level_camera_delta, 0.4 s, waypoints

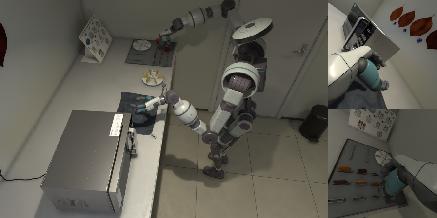R 31 1315 2042, 0 100 0, -84 0 54, 30, tips 21 33 153, 34 83 155, 9 83 155. L -169 1248 1212, -90 26 36, 37 0 93, 56, tips 21 -20 153, 34 -96 154, 9 -96 154. Base. Camera 1439, 1 73 68, 100 -2 0

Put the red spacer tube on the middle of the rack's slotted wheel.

R512528566500499501501t500500500i500500500m500500500 L500500500500500500501t500499500i500500500m500500500 B500500500
